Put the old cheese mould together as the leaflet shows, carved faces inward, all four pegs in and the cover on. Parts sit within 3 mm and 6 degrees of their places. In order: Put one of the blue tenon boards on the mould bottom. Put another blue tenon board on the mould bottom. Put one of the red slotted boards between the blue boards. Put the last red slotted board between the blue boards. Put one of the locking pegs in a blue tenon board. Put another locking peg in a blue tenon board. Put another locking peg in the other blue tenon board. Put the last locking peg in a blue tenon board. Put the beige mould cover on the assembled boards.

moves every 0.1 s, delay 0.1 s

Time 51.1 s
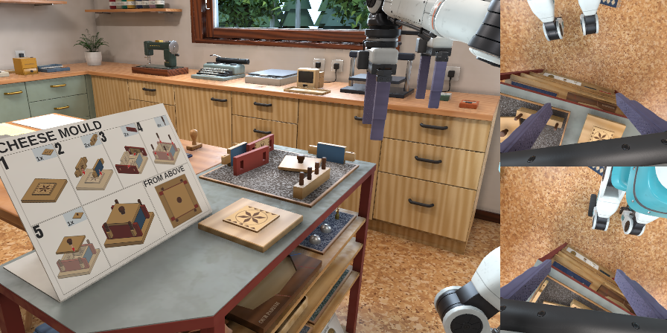C520 R620553526500600500485500401128e673478578 L566558465500600501486501401128e588504395

hold
R500497500 L500497500
R500490500e500491500 L500490500e500491500
R500482500e500482500 L500482500e500482500
R500477500e500478500 L500477500e500478500
R500476500e501478499 L500476500e500477501
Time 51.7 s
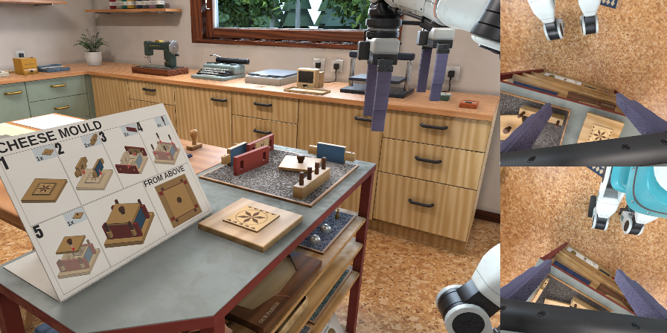C520 R620546526500600500485500401128e674471578 L566550465500600501486501401128e588498395

R500477500e501479499 L500477500e500478501
R500483500e499481500 L500483500e500481500
R500491500e498485501 L500491500e499487499
hold
hold
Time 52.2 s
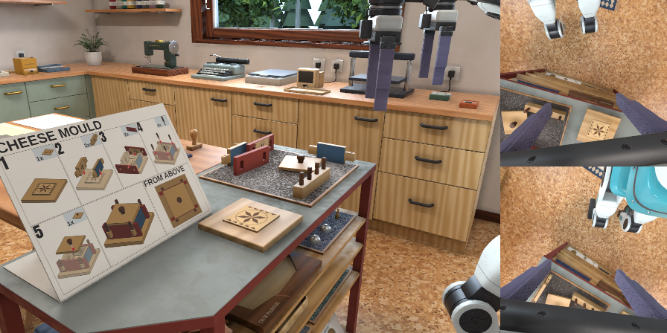C520 R620539526500600500485500401128e673463578 L566543465500600501486501401128e588489395

hold
hold
hold
B500500504
B500500514
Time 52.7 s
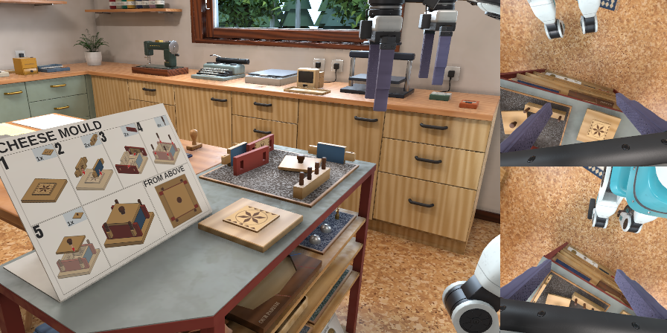C520 R620539525500600499486500401128e673463578 L566543465500600501487501401128e588489394

B500500527
L500500499 B500500541
R499500499 B500500552
L500500499 B500500561
L500500499 B500500567
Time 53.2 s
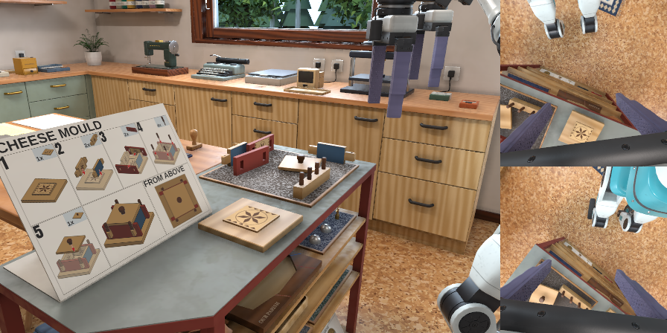C520 R609539514500600500502500400128e653463574 L566543445500600501504501400128e600489379

B500500571
B500500572
B500500570
B500500566
B500500559
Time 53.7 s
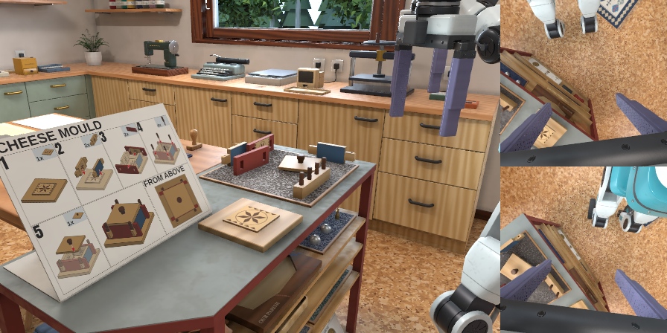C520 R596539492501600500529500404128e622463562 L574543414499600501530501405128e624489360

B500500550
B500500539
B500500526
B500500512
R500500501 L499500501 B504500497
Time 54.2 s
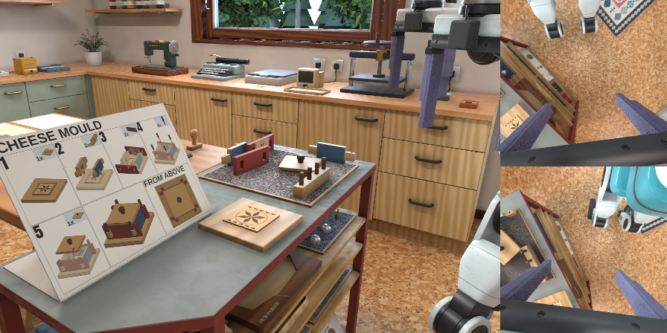C520 R593539480500600500541500409128e609463553 L581543400499600501542501409128e637489353

B513500483
B525499469
R498501500 L498501500 B536499456
R499500501 L498501501 B545498444
R500500501 B551497436
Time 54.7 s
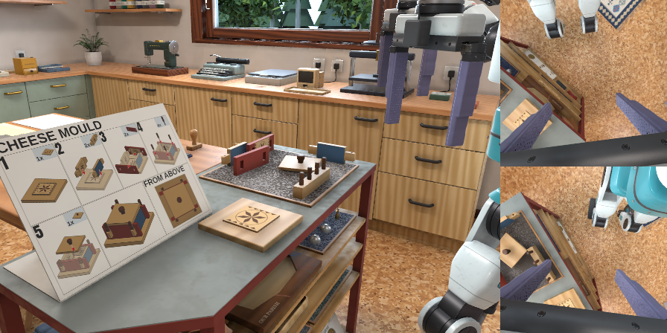C520 R583538487500600500529500404128e609463557 L559543409499600501530501405128e609489355

B555496431
L499500501 B556496430
B555497431
B551497436
B544497444
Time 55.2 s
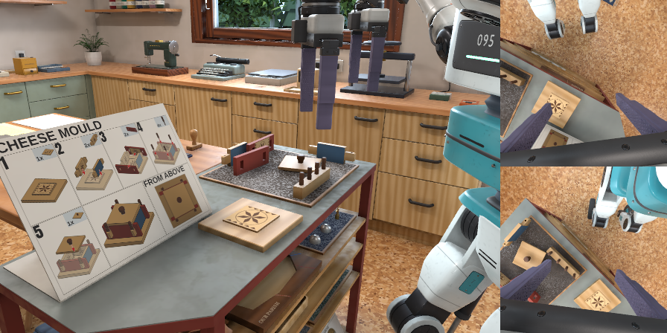C520 R565539503500600499502499400128e608463564 L522543435500600501504501400128e555489369

B536498454
B526499466
B515500481
R501499499 L501499498
L502499498
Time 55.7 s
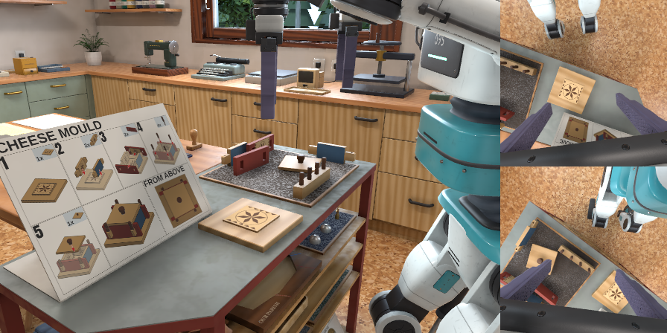C520 R559539512500600499491499400128e609463567 L508543448500600501493501400128e535489379

hold
R499500500
hold
hold
hold
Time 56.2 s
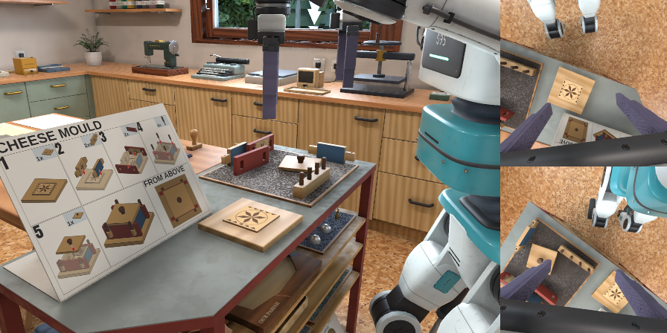C520 R559538511500600500492500400128e609463567 L509543448500600501493501400128e536489379

R502509511500502500460 L508500490
R503519524500505500460 L516500478
R505526533500507500460 L523499469
R506531538500509500500 L527499464
R506533541501509500460 L529500462
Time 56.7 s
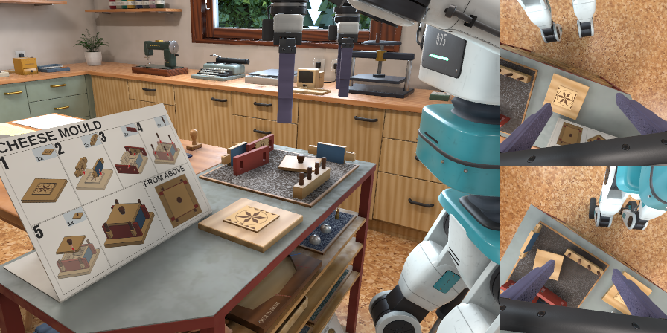C520 R561549525500600498481498402094e615478578 L518542435499600502493501400128e539490364

R505531540501509500460 L528501463
R505525533501507500460 L524501469
R504519525502505500472 L518500477
R503516521502504500500e496577502 L515500480
R503517521502504500500e498571495 L516500479
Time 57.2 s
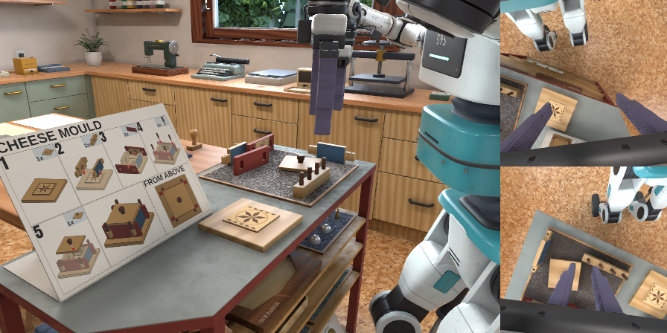C520 R562562541499600498470498405032e619519586 L530543419499600502493501400128e546492347

R505521526502506499500e511550491 L519499475e518500477
R506524531501507499500e522531491 L522499470
R507526535501508500500e529524490 L524499466
R507529539502509500500e532515491 L527500463
R507531541502509499500e531505493 L529500461
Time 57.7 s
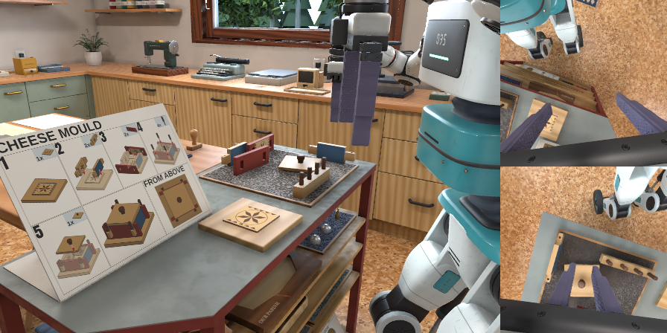C520 R565576558500600498457498410032e631539580 L543543402499600502493502400128e560494331

R507531541502509499500e529497495 L529500461
R506529535501507500500e524491497 L526500465
R504526526501505500500e516493498 L521501472
R502518516502504500500 L514501482
R500508507 L506500492
